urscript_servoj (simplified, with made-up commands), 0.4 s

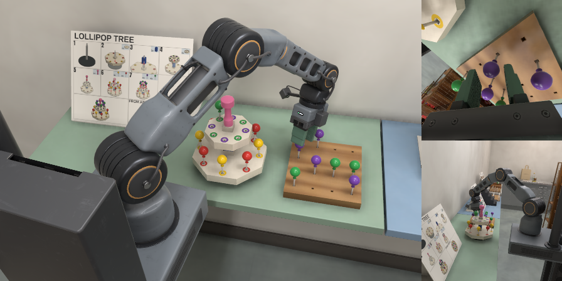R joints 33 52 77 -4 67 -96, 472 -280 97, -28 10 -96, 87 -40 -29, 39. Torso joints 536. Base. Camera -426 -391 894, 68 30 -67, 35 -94 -6
servoj([0.5713, 0.9118, 1.3509, -0.0732, 1.1721, -1.6810])
rq_move(150)
set_torso([0.536])
set_base([0.000, 0.000, 0.0000])

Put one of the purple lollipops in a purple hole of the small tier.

servoj([0.5738, 0.9276, 1.3749, -0.0768, 1.1311, -1.6812])
set_base([0.000, 0.000, 0.0002])
